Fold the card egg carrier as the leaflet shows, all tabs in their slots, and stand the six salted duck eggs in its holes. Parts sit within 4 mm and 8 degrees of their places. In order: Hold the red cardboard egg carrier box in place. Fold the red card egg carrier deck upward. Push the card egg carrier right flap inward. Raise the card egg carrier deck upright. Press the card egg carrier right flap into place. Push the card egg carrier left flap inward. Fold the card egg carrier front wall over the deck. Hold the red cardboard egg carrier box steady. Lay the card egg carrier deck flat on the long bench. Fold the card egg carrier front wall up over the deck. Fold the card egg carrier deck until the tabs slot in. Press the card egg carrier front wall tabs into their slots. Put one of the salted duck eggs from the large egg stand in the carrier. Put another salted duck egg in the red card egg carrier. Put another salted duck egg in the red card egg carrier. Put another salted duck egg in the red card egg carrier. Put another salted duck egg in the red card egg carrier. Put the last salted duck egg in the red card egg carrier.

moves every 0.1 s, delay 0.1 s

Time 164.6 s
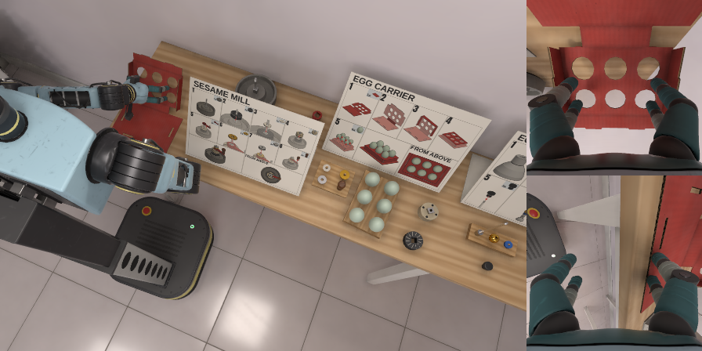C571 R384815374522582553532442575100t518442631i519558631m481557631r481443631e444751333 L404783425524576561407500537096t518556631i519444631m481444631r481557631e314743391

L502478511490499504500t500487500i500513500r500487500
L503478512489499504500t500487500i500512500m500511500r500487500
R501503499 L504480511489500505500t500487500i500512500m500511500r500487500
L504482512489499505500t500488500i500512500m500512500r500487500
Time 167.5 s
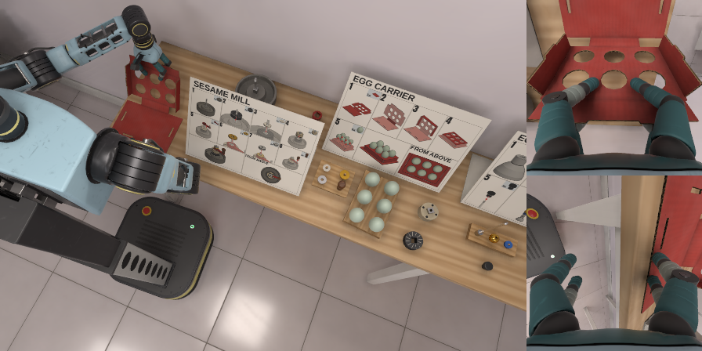C571 R384816374522581554532441575101t518442631i519559631m481559631r481443631e444751333 L408778438499600494407501536040t518529631i519472631m481472631r481529631e343728404

L504507513504500499500
R501505500 L505507513505500499500
L505508512505500498500
L505509511505500498500
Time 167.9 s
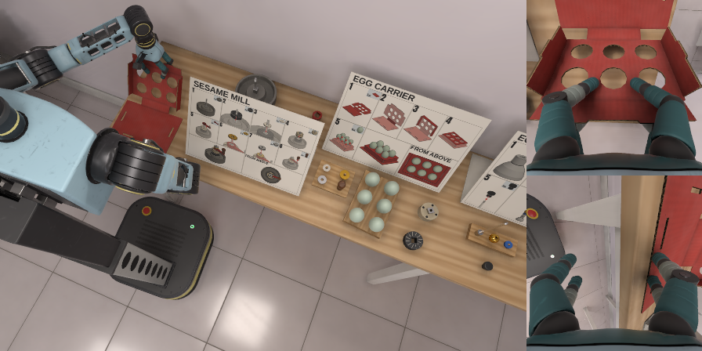C571 R384816374522581554532441574101t518442631i519559631m481559631r481443631e444751333 L409781443499600498407500536040t519529631i519472631m481472631r481528631e345727404

Ri500489502 L504510511505500498500t500500501
Rm500489502 L504511511506500498500i500499501
L503512510506500497500m500499500
R501504499i500488502 L503513509506500497500t499500500
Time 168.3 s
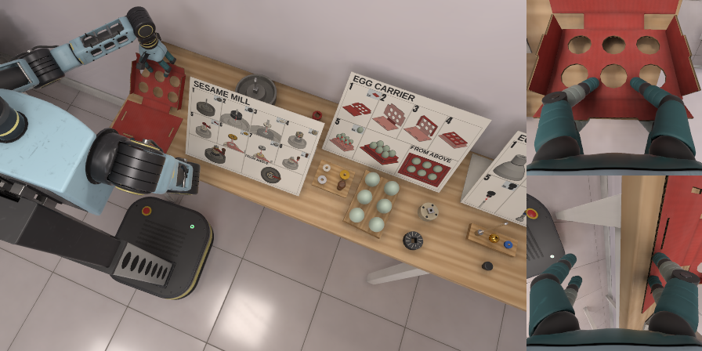C571 R384816374522581554532441574101t518442631i519559631m481559631r481443631e444751333 L411784446501600501407500536040t519528631i519472631m481472631r481528631e346726404

L502513508506500498500
Rm500488502 L502514507506500498500i500499500
L502515507506500498500
Ri500488502 L503516506506500498500i500499500
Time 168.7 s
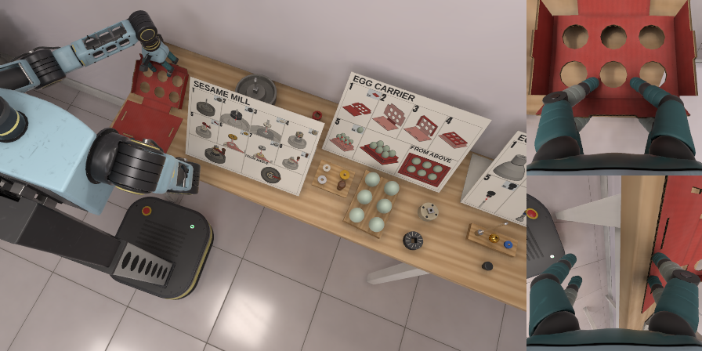C571 R384816374522581554532441574101t518442631i519559631m481559631r481443631e444751333 L412789450503600507407500536040t519528631i519472631m481472631r481528631e347727403

L503516505506500498500r500501500
L503515505506500497500
L502511503
Rm500488503 Lt499501501
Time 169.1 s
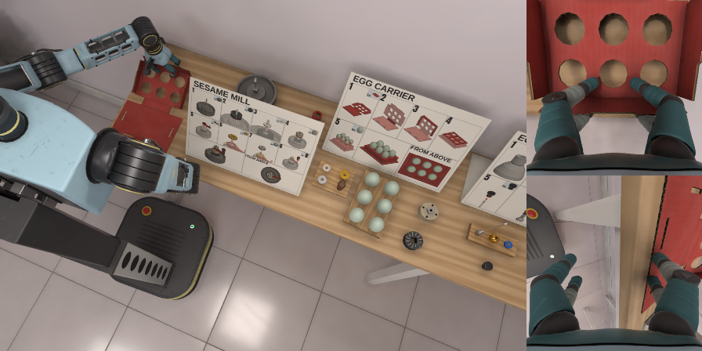C571 R384816374522581554532441574101t518442631i519558631m481559631r481443631e444751333 L413794452505599512407500536040t519528631i519472631m481472631r481528631e347728402

Li500499501
Ri500488503
Lt499501500m500499499
Ri500487503 L500501499
Rm500487503 L501505499502500499500
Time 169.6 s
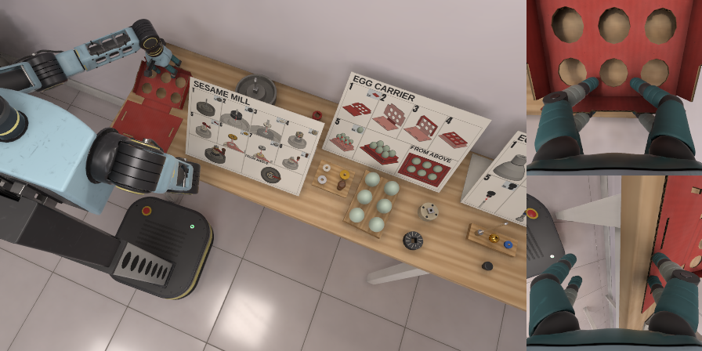C571 R384816374522581554532441574101t518442631i519559631m481559631r481443631e444751333 L413795452506599514407500536041t518529631i519471631m481472631r481529631e347728402

L502510500504500499500t499501500
L502514501505500498500m500499500r500500499
L501515501505500498500i500499500
L500514501505500498500
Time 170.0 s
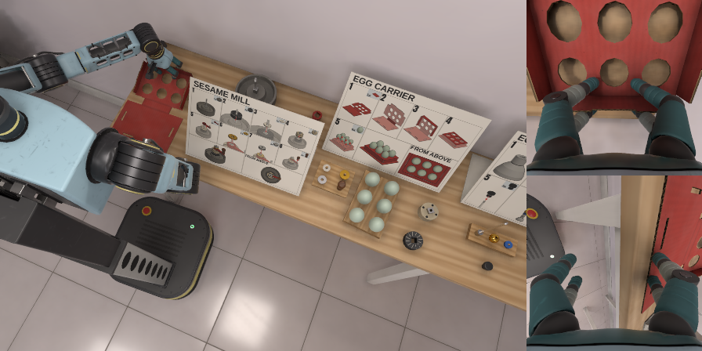C571 R384816374522581554532441574101t518442631i519558631m481559631r481443631e444751333 L414798453507598517407501536041t518529631i519472631m481471630r481529631e348729401

L500514500505500498500
L499514499505500498500i500499500m500499501
L498514498505500498500t501500500
Rm500487502 L497510495504500498500
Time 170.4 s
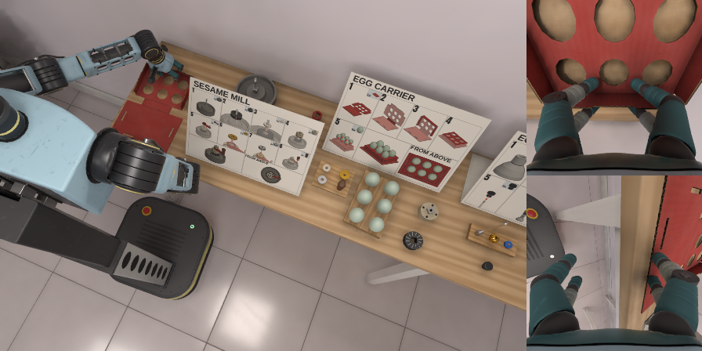C571 R384816374522581554532441574100t518442631i519558631m481558631r481443631e444751333 L414803454509597523407500536041t518529631i519471631m481470631r481528630e347731400

L497505492504500499500t501500500m500501500r500500501
Ri500487502m500487502 L496501490
Ri500487502 L495501489
L495501489t500499500
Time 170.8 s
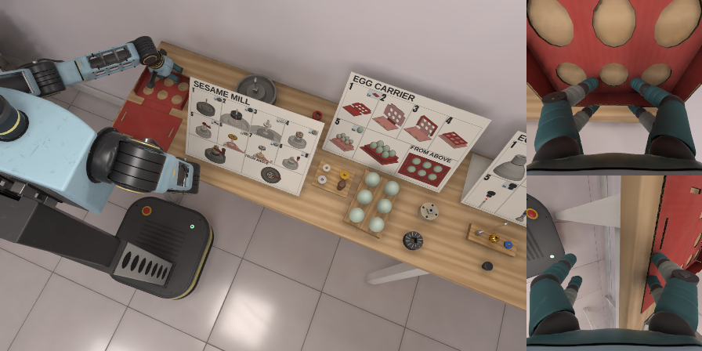C571 R384816374522581555532441574099t518442631i519557631m481557631r481443631e444751332 L413804452510596526407500536041t518529631i519471631m481470631r481529631e343733399

L496502490499500500500
L497503491496500501500m500502500
Ri500489502 L498503492493500502500m500502499
Ri500490502m500490503 L497503492491500504500t501500500
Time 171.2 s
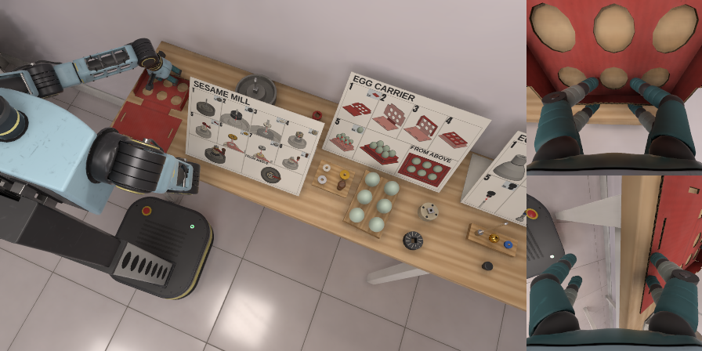C571 R384816373522581555532441574098t518442631i519556631m481556631r481443631e444751332 L412804450510597523407501536041t518528631i519471631m481471631r481529632e343734398

Ri500491502 L497503491489500504500
Rm500492503 L497503491488500505500r500499499
Ri500492502m500492502 L497504492488500504500i500501500
Ri500493502m500493502 L497504494488500505500t499500500
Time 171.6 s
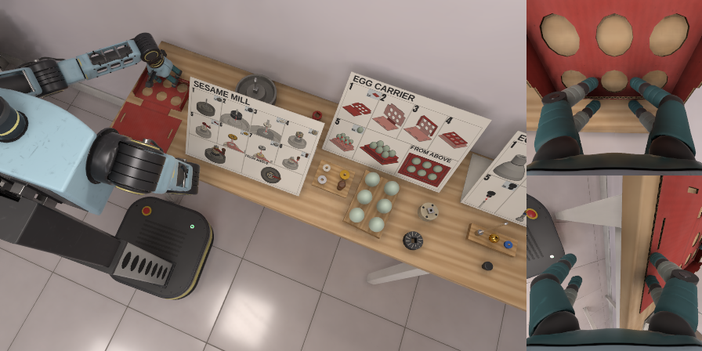C571 R384816373523580555531440574097t518442631i519555631m481556632r481443631e444751332 L412805449506599513407500536041t519528631i519471631m481472631r481529631e347731399

Ri500493502 L498504495489500504500r500498500
Ri500494502m500493502 L498503496492500503500
Rm500493502 Lm500500501
Ri500494502m500494502
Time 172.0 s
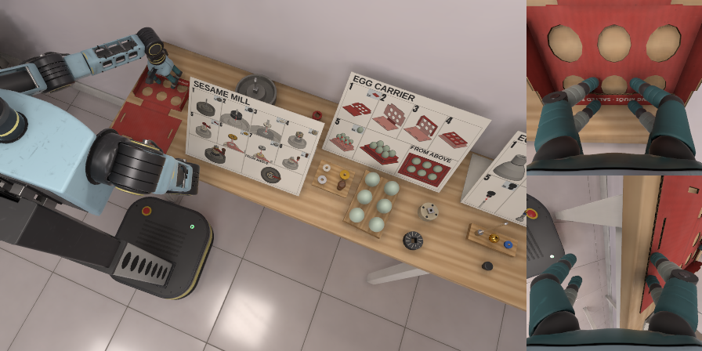C571 R384816373523580555531441574098t518442631i519556632m481556632r481443631e444751332 L411805448502600503407500536040t518528631i519472631m481472630r481529630e355726400

Lr500499501
Ri500494501m500494501
Rm500494501 Lm500499501
Ri500495502 L499503498498499501500
